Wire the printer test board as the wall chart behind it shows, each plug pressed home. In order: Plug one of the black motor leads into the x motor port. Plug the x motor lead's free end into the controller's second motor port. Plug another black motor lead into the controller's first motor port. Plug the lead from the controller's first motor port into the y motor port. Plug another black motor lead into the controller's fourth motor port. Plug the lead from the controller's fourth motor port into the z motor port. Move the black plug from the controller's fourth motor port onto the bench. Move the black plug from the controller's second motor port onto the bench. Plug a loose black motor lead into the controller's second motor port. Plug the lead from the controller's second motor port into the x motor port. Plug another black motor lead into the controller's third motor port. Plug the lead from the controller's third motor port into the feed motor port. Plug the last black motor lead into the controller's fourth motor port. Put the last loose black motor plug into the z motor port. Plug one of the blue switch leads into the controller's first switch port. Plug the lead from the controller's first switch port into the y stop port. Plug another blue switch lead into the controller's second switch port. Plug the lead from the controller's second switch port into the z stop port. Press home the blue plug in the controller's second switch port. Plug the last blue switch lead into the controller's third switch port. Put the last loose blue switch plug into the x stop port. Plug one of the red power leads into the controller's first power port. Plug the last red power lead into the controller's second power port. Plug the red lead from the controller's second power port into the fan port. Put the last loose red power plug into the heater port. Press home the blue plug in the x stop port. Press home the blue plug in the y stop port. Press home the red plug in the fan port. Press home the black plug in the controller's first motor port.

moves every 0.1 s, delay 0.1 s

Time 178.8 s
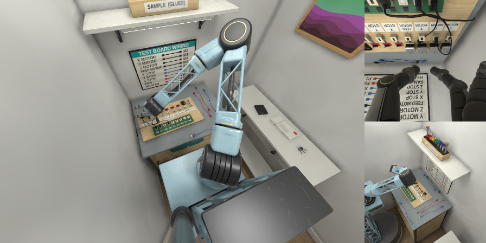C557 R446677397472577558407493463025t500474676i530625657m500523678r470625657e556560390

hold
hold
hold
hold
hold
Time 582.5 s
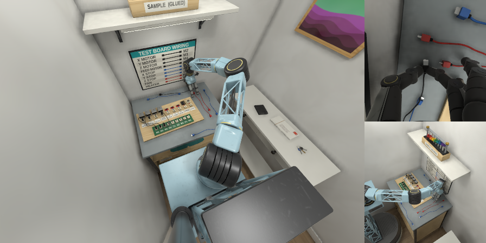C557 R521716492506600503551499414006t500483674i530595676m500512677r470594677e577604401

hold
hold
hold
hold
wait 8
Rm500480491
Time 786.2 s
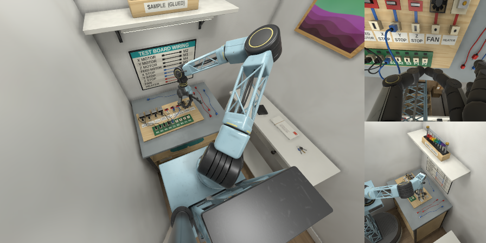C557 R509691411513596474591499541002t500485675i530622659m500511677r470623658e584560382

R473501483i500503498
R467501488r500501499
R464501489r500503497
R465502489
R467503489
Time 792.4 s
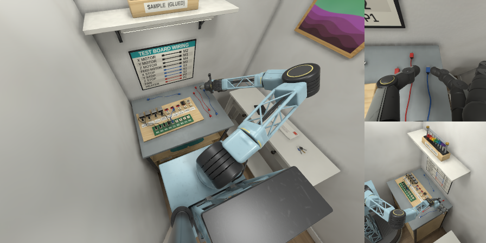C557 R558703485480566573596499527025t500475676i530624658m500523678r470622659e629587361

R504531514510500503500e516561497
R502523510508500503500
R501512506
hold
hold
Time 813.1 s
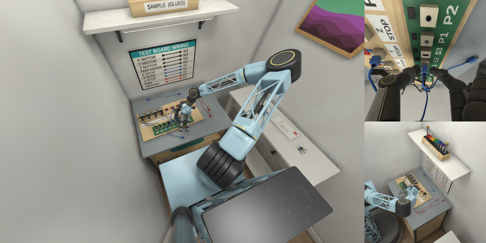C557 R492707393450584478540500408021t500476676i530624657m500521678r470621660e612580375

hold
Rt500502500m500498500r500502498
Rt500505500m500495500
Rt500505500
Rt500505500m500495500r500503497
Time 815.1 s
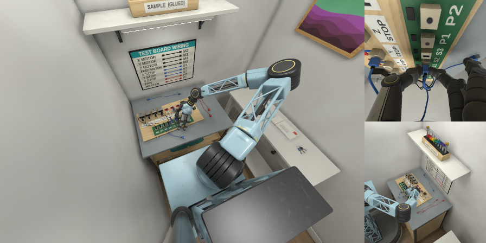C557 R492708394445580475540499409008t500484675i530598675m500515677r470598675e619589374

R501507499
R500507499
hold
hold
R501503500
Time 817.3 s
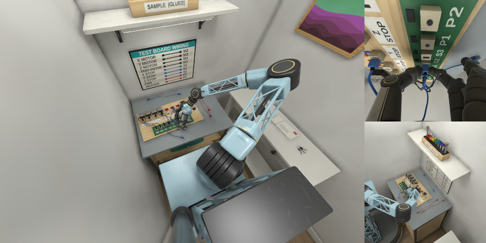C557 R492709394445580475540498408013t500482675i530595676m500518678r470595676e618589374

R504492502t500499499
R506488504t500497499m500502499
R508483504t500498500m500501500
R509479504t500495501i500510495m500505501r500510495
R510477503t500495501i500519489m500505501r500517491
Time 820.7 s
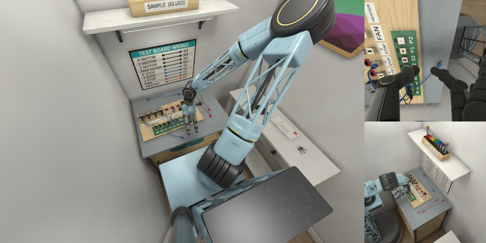C557 R510689380496600494533495406026t500474676i530624657m500523678r470624657e580530357

R498505482504502484500e460498515
R496507481504502484500e464508523
R494508481505501484500e466515528
R494509481505501484500e466521532
R493510482505502485500e464528537
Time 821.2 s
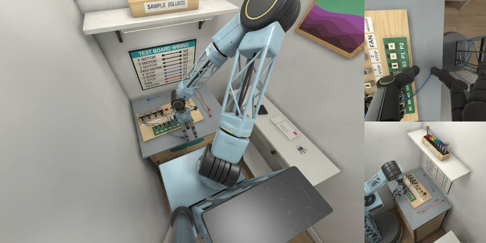C557 R509692370525597503529496404026t500474676i530624657m500523678r470624657e556532368

R491511483505502485500e462534539
R490512483505501484500e458539540
R491513484505501484500e455543537
R491513487505502484500
R492514490505502485500e443536523
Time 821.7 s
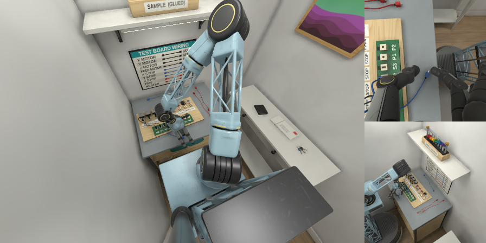C557 R506697362547588510526497403026t500474676i530624657m500523678r470624657e540546383

R492516493505501485500
R493518495504501484500
R493520496504502484500
R493522496505502485500
R494521497505501487500
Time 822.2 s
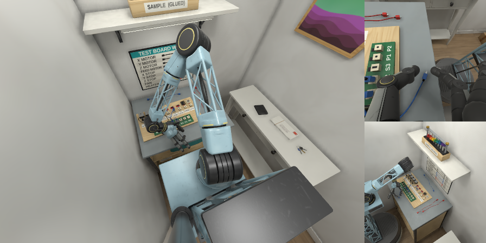C557 R503707358571568515521499402026t500474676i530624657m500523678r470624657e506570392

R495518498504501489500e464537504
R496513499503500492500
R498509499502500494500
R499504499
hold
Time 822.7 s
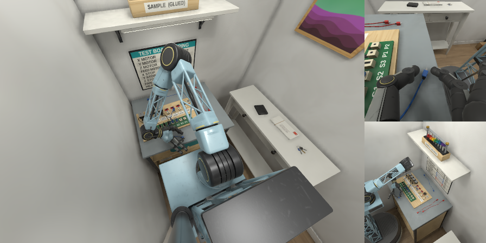C557 R501714358581556517520501402026t500474676i530624657m500523678r470624657e494582393

hold
hold
hold
R500505500m500499500
R500510500t500501500
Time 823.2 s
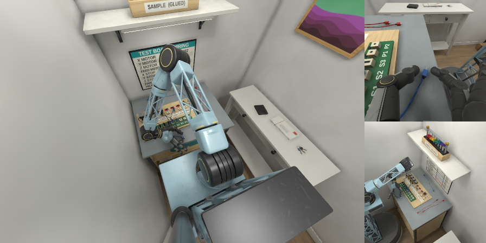C557 R501714358582555518520501402026t500474676i530624657m500523678r470624657e493582393

R500512500500500499500
R500511500t500502500m500499500
R500509500m500496499
R501507500t500506498i500496504m500490497r500496504
R501504500t500501500i500501500m500500501r500501500
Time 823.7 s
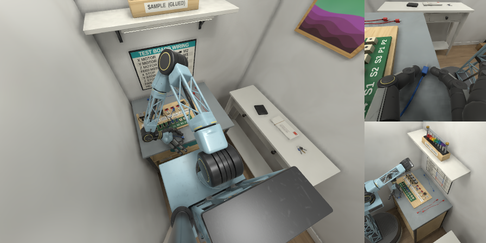C557 R501719358582554518520501402021t500476676i530624657m500520678r470624657e490588394

Rt500503500m500500501r500501499
Rt500504500m500498501
Rm500496500
Rt500504500m500495500
Rt500505500m500495500
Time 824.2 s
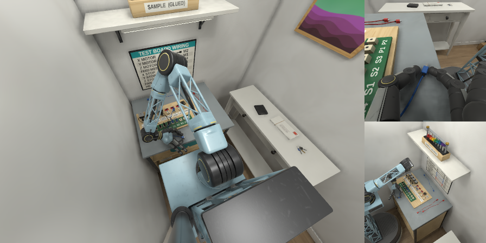C557 R500719358582554519520502402017t500477676i530624658m500516678r470622659e490588394

Rm500495500
Rt500505500m500498500
Rt500507497i500499500m500491496r500501499
Rt500513495i500496503m500482491r500498502
Rt500518492i500493506m500475487r500494505
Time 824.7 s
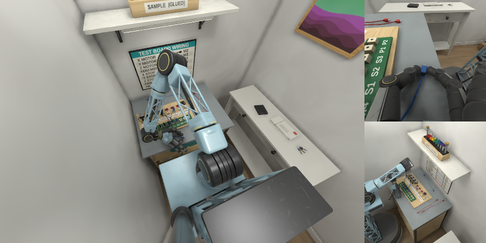C557 R500719358582554519521503402012t500477676i530623659m500513678r470622660e489587394

R502503499i500494505m500478489r500492506
R502500498i500495504m500478489r500492506
R502495499i500495504r500494504
R504488501498500500500t500517494
R508481503498499503500t500511496i500496502m500484492r500500499e521478501
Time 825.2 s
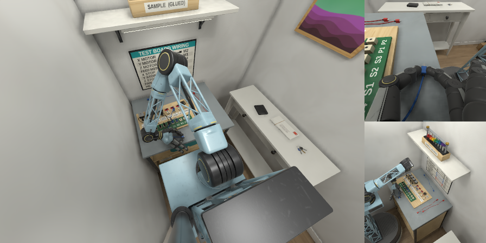C557 R501718358582554518521501402008t500480675i530610669m500511677r470607671e491585393

R513474505497499507500t500506498i500498501m500490496r500502499
R514477506497499508500
R508487504t500507498m500488495
Rt500506498i500505497m500489495
hold
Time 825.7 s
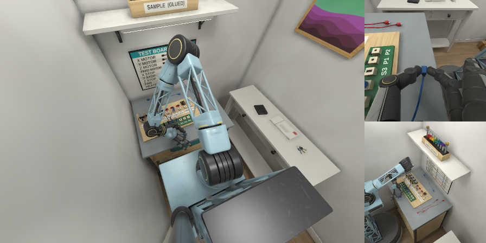C557 R505709360577562517522500402009t500480675i530603674m500512678r470606672e503573393

hold
hold
hold
R507496503500500502500
R515490507499501505500
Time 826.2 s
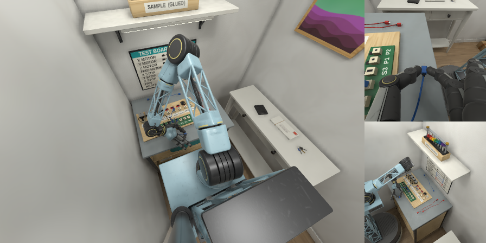C557 R505709360577562517522500402009t500480675i530608671m500512678r470606671e503573393

R525483512498501508500t500507498m500487495e549467495
R530480516498501511500t500506498m500489495
R532478518498500511500
R531479518498500510500t500508498m500486494
R528481518498500510500t500506498m500489495e560461475
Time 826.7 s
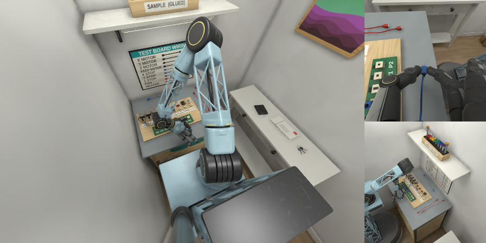C557 R518700367566574514521500402009t500480675i530608670m500512678r470607671e533551386

R526483518498499510500
R525484518498498511500e549463465
R524484518497498511500e536457455
R523483519497497511500t500507498m500487495e525454448
R523483521497496511500t500508498m500486494e517456446
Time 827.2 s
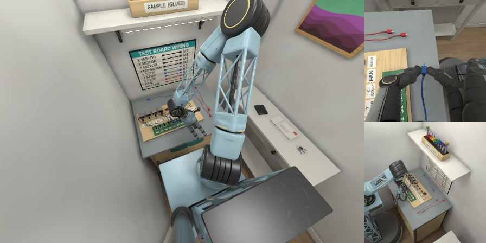C557 R530693376553584512523500403009t500480675i530608670m500512678r470607671e553535372

R523484523497496513500t500510496m500483492e513461447
R522486526496495514500t500512496m500481491e510468453
R519490529497491511500t500513495m500478489e508480467
R514493532497488508500t500514495m500476488
R510495537497486506500t500515494m500475487
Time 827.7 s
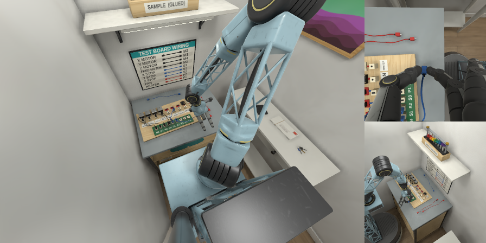C557 R541686388533594511532499405008t500480675i530608670m500512678r470607671e560518349

R507494542497486506500
R502495542497485506500
R495496539498485506500
R490498533499485505500
R486499528499485503500
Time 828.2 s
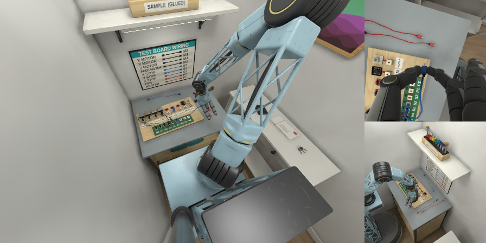C557 R542683410519598512558499418008t500481675i530608670m500512678r470607671e573522350

R484499525499484502500
R483499523499484501500
R484499523500484501500
R485499523500484501500
R486500522500485501500
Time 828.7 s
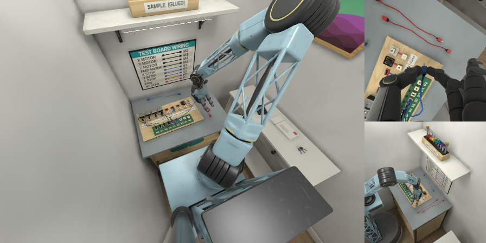C557 R535682422513598514577499436008t500481675i530608670m500512678r470607671e577528355

R487500521500485501500
R486500521500484501500
R486500520499484501500
R486500519499484501500
R486500518499485501500
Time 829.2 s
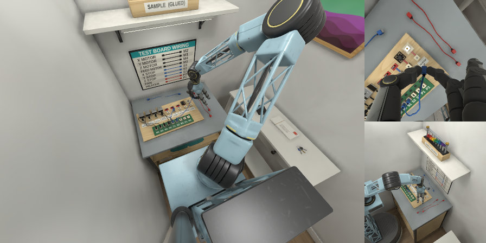C557 R527682434507599515593499463008t500481675i530608670m500512678r470607671e582537363

R486499516500485500500
R485499515500484500500
R484499513499484500500
R482500511499485500500
R481499510499485501500
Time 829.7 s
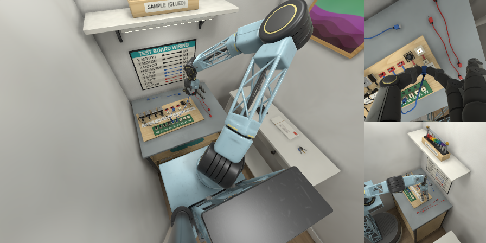C557 R519682442503599514600499490008t500480675i530608670m500512678r470607671e584544370

R482498508499484501500
R483498508499484501500
R482499507499484500500
R481499506499485500500
R483499505499485500500
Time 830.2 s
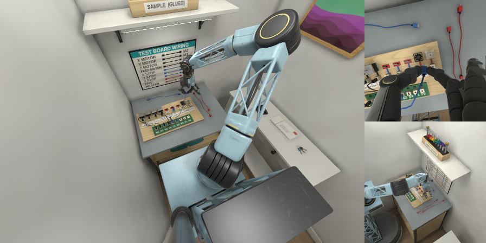C557 R509681446498599513598499519008t500480675i530608670m500512678r470607671e585551375

R485498505499485500500
R485498504499484500500
R485499503499484499500
R485498504499484499500
R486499503498485498500
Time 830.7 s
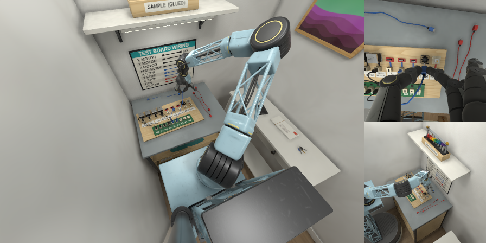C557 R502681448496599510590499543008t500480675i530608670m500512678r470607671e584556379

R486499502498485498500
R485499501498484499500
R485499501498484499500
R485499501498485498500
R485499499498485498500
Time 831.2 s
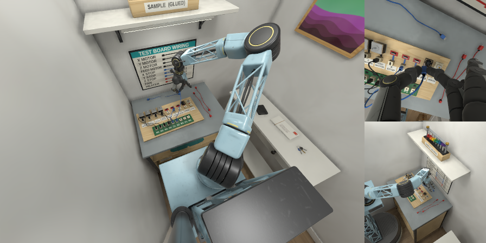C557 R493680449497600505572499569008t500480675i530608670m500512678r470607671e580563385

R484498499499485499500
R485497498499485499500
R485499497499486499500
R488500497499488499500
R492500499499491499500
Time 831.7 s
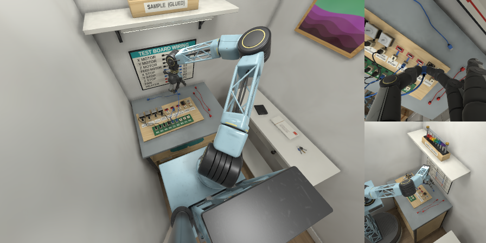C557 R486680448498600502552499585008t500480675i530608670m500512678r470607671e577566389

R495499499499494499500
Rt500512496m500478489
Rt500507498i500499500m500485493
R500500500t500505499m500488495
hold
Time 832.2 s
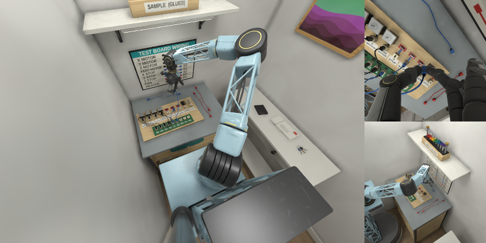C557 R484679447499600501546499589008t500480675i530607671m500512678r470607671e575567390

Rt500506498i500496502
Ri500494503
R500499499499502499500
R499499498498505497500i500495503
R498500496497508495500i500495502
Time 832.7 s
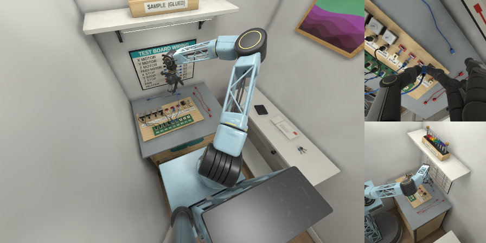C557 R484679447500600500547500588009t500479676i530601674m500512678r470607671e574567390

R498501494496510494500t500508497m500487494
R499503492495512493500t500509496m500485493
R500503491494512493500t500511496i500498501m500482492
R501504491495511493500t500512495m500480490
R503505492495511493500t500514495m500477489
